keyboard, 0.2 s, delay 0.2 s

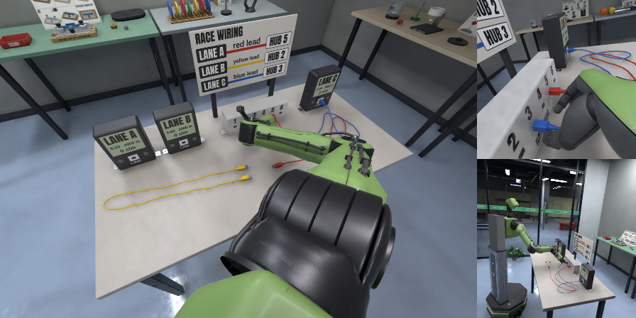R 85 569 638, -22 71 67, 93 -5 36, 20, tips 15 22 125, 15 71 126, 6 43 73, -10 40 66. Base. Head -54 52. Camera 634, 0 78 62, 100 0 0

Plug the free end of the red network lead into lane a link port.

> d2 r14 s26 q3 l5 x1
